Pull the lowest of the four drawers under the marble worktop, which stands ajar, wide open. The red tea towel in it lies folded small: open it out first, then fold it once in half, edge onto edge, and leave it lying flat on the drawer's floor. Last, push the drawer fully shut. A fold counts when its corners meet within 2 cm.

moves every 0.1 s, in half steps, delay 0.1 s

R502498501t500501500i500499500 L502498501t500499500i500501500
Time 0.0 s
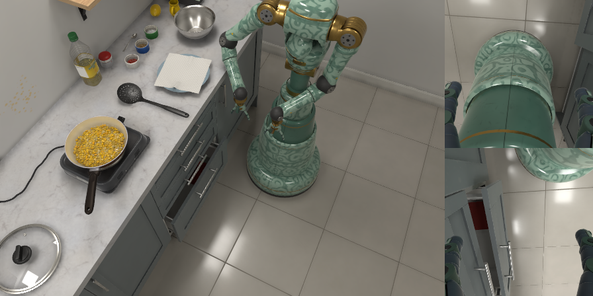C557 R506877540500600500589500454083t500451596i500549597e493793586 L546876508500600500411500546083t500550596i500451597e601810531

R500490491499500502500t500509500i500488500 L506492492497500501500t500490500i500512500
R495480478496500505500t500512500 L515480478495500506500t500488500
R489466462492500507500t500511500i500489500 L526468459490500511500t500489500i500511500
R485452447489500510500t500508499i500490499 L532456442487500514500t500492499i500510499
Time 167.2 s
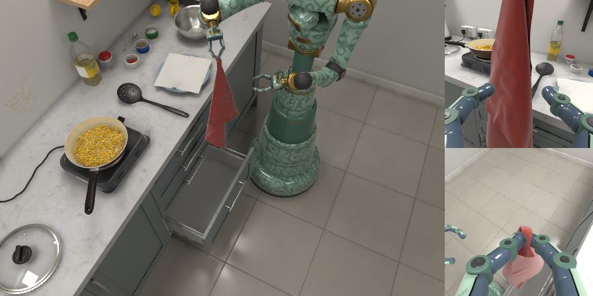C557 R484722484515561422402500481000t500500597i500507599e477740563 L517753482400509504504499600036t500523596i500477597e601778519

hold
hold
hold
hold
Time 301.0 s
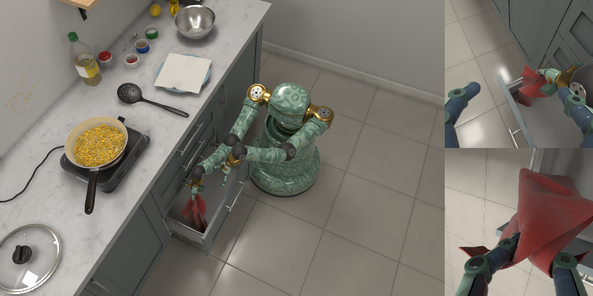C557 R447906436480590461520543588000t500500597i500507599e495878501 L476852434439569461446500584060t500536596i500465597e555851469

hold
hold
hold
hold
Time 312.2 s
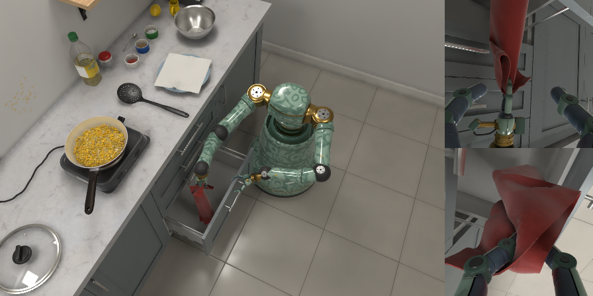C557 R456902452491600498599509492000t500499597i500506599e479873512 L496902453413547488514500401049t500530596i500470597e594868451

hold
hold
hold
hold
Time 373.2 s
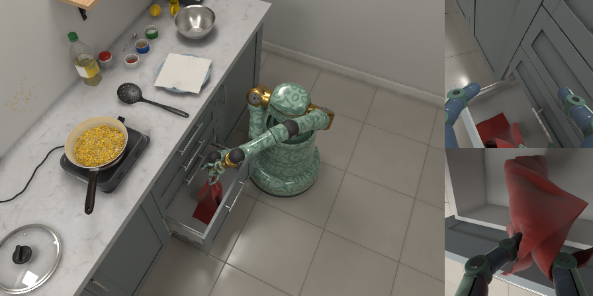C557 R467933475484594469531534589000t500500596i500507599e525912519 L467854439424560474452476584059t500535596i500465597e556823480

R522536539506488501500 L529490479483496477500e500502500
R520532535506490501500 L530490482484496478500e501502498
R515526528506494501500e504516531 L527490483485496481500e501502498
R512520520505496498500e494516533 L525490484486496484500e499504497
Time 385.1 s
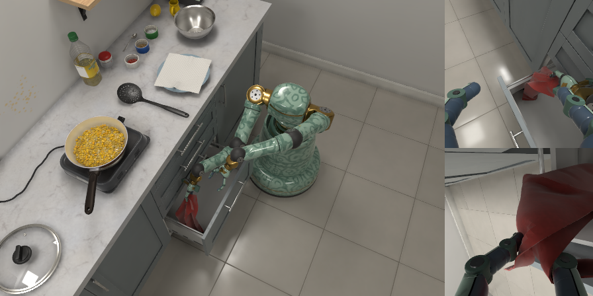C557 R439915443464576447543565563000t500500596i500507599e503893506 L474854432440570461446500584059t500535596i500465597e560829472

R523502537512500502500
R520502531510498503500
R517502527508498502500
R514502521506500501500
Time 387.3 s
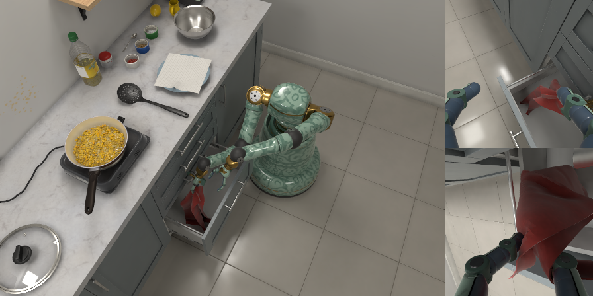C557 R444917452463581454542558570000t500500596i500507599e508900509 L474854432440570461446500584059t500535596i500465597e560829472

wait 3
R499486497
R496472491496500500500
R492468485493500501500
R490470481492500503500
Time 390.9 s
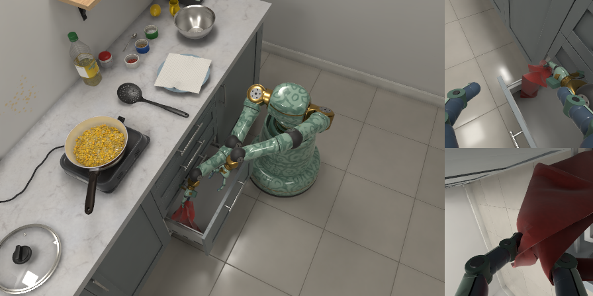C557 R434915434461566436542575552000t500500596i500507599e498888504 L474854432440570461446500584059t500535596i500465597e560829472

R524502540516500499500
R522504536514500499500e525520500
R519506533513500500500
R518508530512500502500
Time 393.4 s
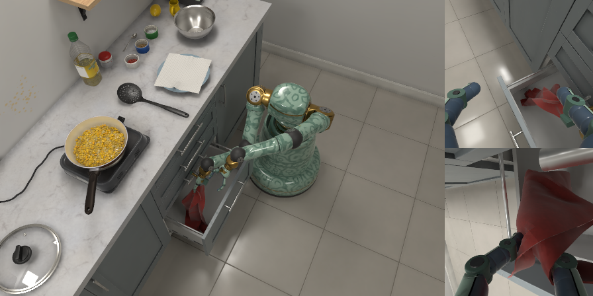C557 R447921456459580456539559571000t500500596i500507599e515903510 L474854432440570461446500584059t500535596i500465597e560829472

R512500515506498501500
hold
hold
R502498501
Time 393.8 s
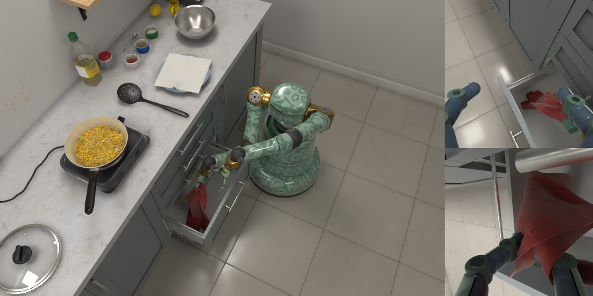C557 R448922458459581458538557573000t500500596i500507599e516904511 L474854432440570461446500584059t500535596i500465597e560829472

hold
hold
hold
hold
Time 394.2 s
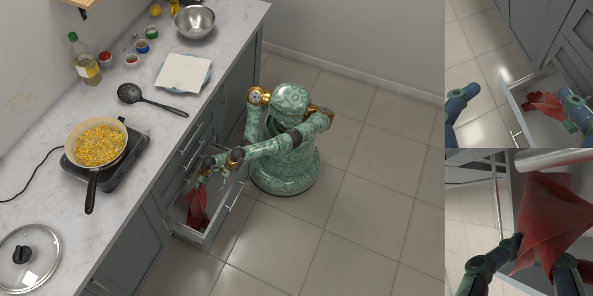C557 R448922458459581458538557573000t500500596i500507599e516904511 L474854432440570461446500584059t500535596i500465597e560829472

hold
hold
hold
hold
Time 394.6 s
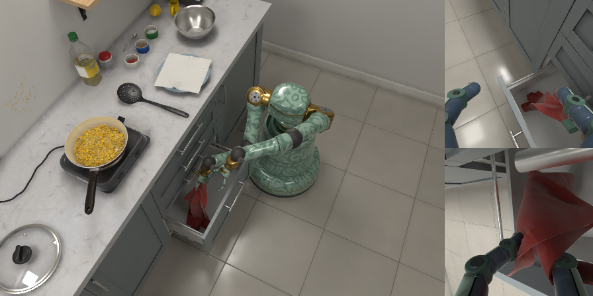C557 R448922458459581458538557573000t500500596i500507599e516904511 L474854432440570461446500584059t500535596i500465597e560829472

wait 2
R508502511505494503500
R517508523511488506500
R527518535516482508500
R536528544521478511500
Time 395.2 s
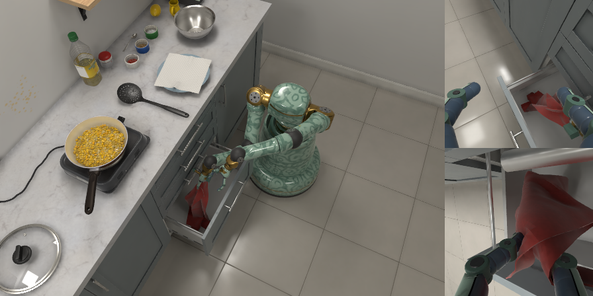C557 R451924463459582461530553580000t500500596i500507599e519908514 L474854432440570461446500584059t500535596i500465597e560829472

R542540549524476510500
R544548550527476510500
R537544545521480507500e521528545
R530538538516486504500e515522540
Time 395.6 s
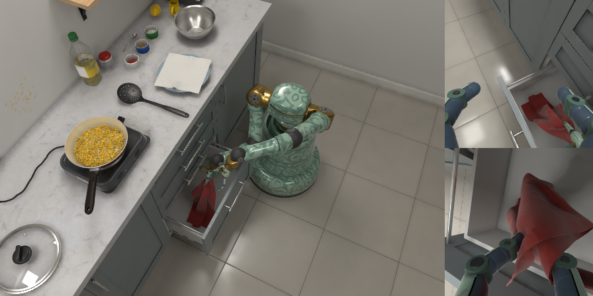C557 R460934473459586469512539591000t500500596i500507599e525915524 L474854432440570461446500584059t500535596i500465597e560829472

R524534531512492502500e507518538
R520530526511494501500e500518538
R516526525509496500500e501514532
R514522521507496499500
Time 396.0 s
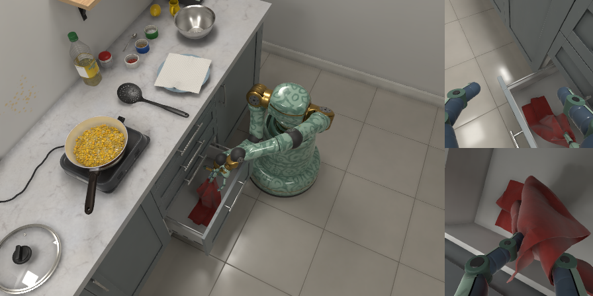C557 R464941479460588474507531595000t500500596i500507599e527919532 L474854432440570461446500584059t500535596i500465597e560829472

R510512512
R504502505500500500500
R502498501
hold
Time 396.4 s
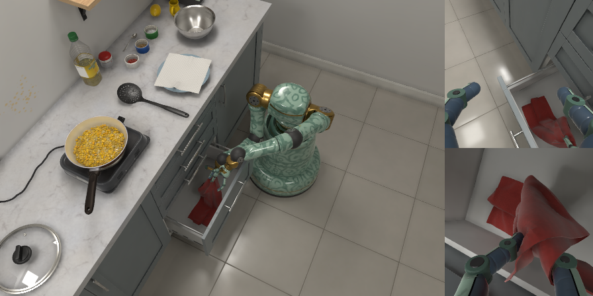C557 R465943481460588475506530595000t500500596i500507599e528919533 L474854432440570461446500584059t500535596i500465597e560829472

hold
hold
hold
hold
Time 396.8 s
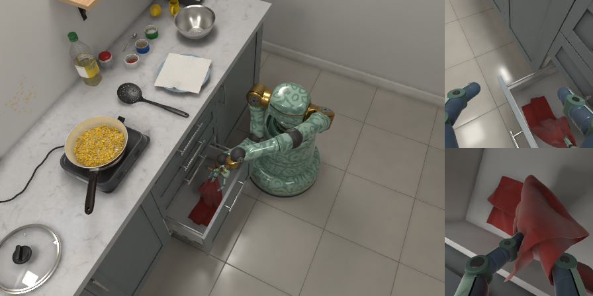C557 R465943481460588475506530595000t500500596i500507599e528919533 L474854432440570461446500584059t500535596i500465597e559829472

hold
hold
hold
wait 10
Re482504513
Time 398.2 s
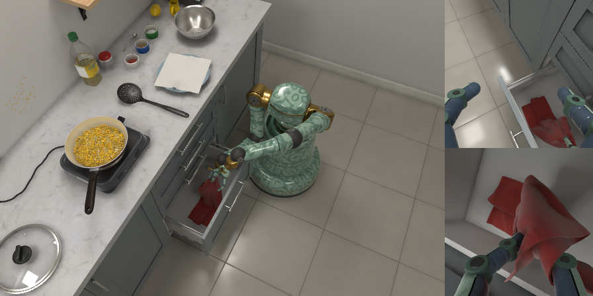C557 R465943481460588475506530595000t500500596i500507599e528919533 L474854432440570461446500584059t500535596i500465597e560829472

Re468506526
Re462506530
hold
hold
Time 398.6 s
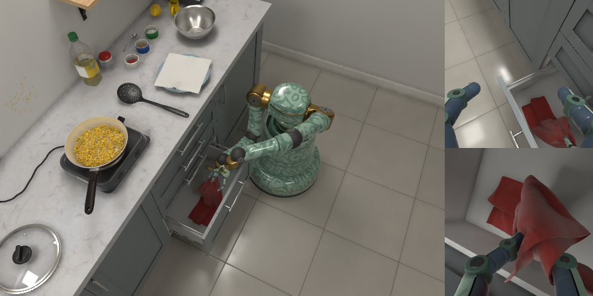C557 R465943481460588475506530595000t500500596i500507599e522920539 L474854432440570461446500584059t500535596i500465597e560829472

Re492500503
hold
hold
hold
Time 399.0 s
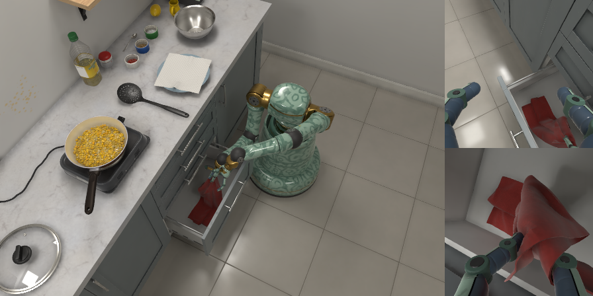C557 R465943481460588475506530595000t500500596i500507599e521920539 L474854432440570461446500584059t500535596i500465597e560829472

Re483500511
Re469500520
R503504506e475500521 L503500506t500509500i500491500
R508514515501502498500e495502518 L505506512t500511501i500487500
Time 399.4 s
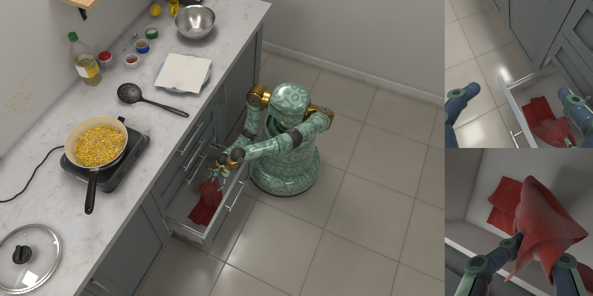C557 R465943481460588475506530595000t500500596i500507599e517921543 L474854432440570461446500584060t500535596i500465597e560829472

R516528526503506495500e510504519 L508512520501500498500t500510500
R522546539505510491500e510506532 L509520530502502496500t500506500
R526552545506510489500e499504545 L511528540503504495500
R524548544504510488500e497502544 L513536548504504493500
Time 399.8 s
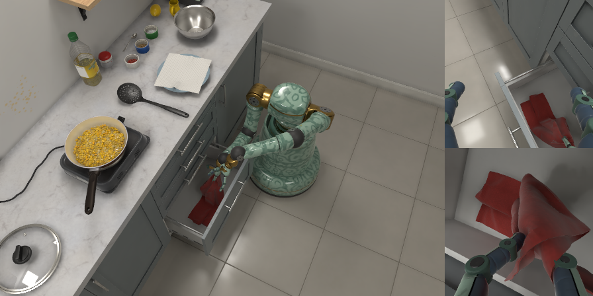C557 R469951488463591479513527595000t500500596i500507599e518922551 L475858437440571463447500585083t500547597i500452597e562826471

R521542538500512487500e496500538 L513540552504504493500
R521538534501512485500e496500529 L513542557504504493500
R520534531501510485500e499500524 L512542558504506493500
R518532530502508488500e500500521 L513542557504506493500
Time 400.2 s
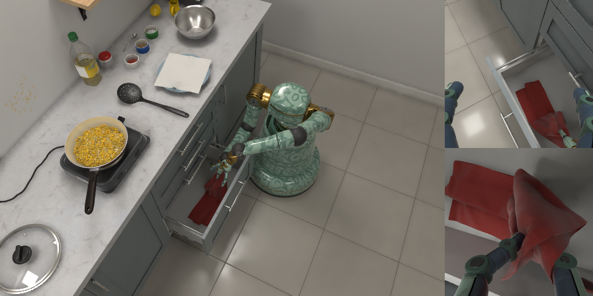C557 R473961496472594483523524594000t500500596i500507599e518922558 L477867448443575467450501586083t500548597i500452597e564823472

R517530527504508488500e504500514 L511538551506504494500
R515528524504508488500e502500510 L511534544506502494500
R514524521503508490500e497498510 L511528535503502495500
R512518515502506492500 L507518526e497510496
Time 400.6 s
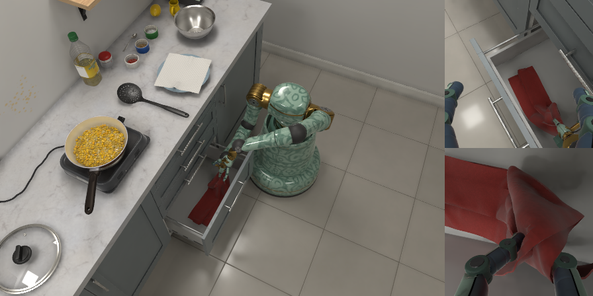C557 R477968501479597487531519593000t500500596i500507599e518922561 L479876459446579471452500588083t500548597i500452597e562821474

R510514512501504494500 L505508516501502498500
hold
hold
hold
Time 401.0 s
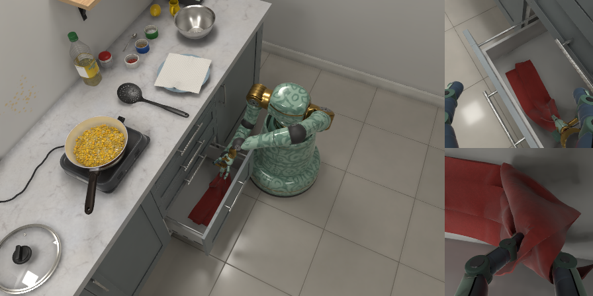C557 R478970503482598488534517592000t500500596i500507599e519922562 L480878461447580472453500588083t500548597i500452597e563822473

hold
hold
L500500500
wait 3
R506508510502500496500
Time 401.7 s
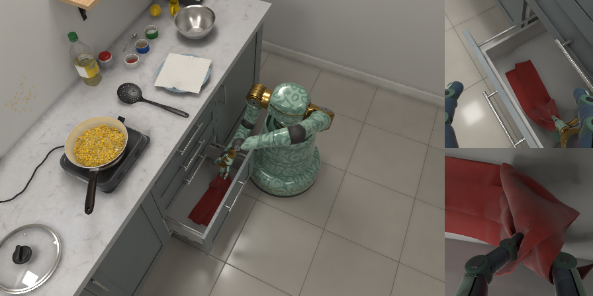C557 R478970503482598488534517592000t500500596i500507599e519922562 L480878461447580472453500588083t500548597i500452597e562823473

R511518522504500493500
R516530529509502491500
R521538534513502489500e495496509
R522542535514502487500e491496509
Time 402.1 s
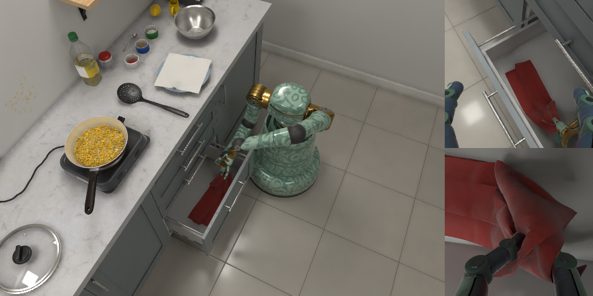C557 R481976508488599493535511593000t500500596i500507599e519922564 L480878461447580472453500588083t500548597i500452597e562823473

R521542534513500489500
R516534526512500490500
R511524517510500494500
R507512508
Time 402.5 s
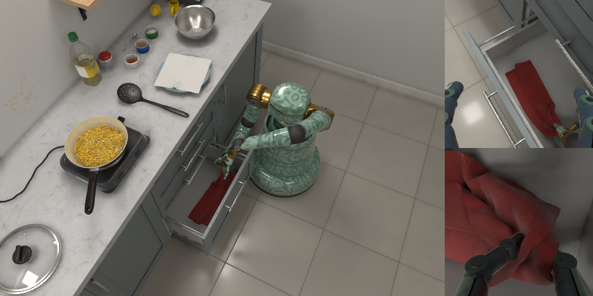C557 R484984515496600502536499593000t500500596i500507599e519921564 L480878461447580472453500588083t500548597i500452597e562823473

hold
hold
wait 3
E500501
E497515
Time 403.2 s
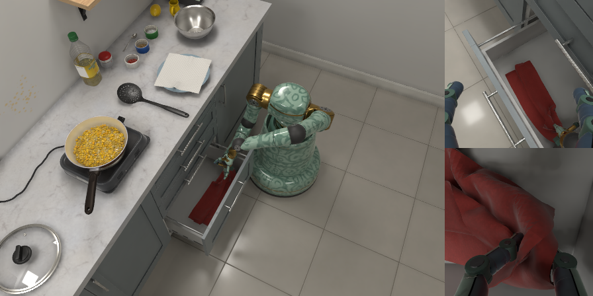C557 R485985515496600504536498593000t500500596i500507599e519921564 L480878461447580472453500588083t500548597i500452597e562823473

E493538
E489558
E489560
E493541
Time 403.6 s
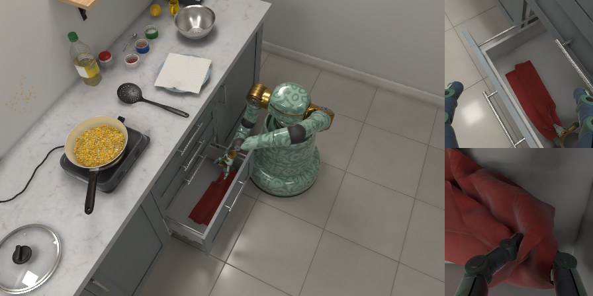C557 R485985515496600504536498593000t500500596i500507599e519921564 L480878461447580472453500588083t500548597i500452597e562823473

hold
hold
hold
hold
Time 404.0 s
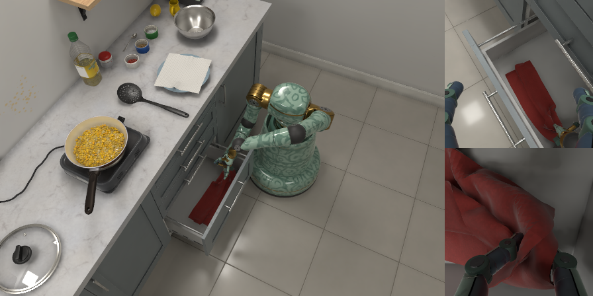C557 R485985515496600504536498593000t500500596i500507599e519921564 L480878461447580472453500588083t500548597i500452597e562823473

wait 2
R489486495497494505500
R475474488494488513500e498500499
R458468487495478520500e499500493
R443470491498470523500e496500489
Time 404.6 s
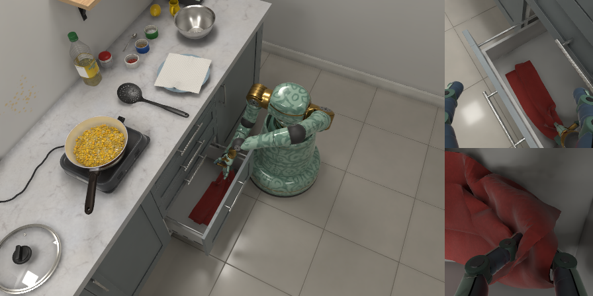C557 R481982514490599501530502595000t500500596i500507599e519921564 L480878461447580472453500588083t500548597i500452597e562823473

R438482500501464522500e492500489
R445498509505464518500e484498497
R464516521508470511500
R483530527511478505500
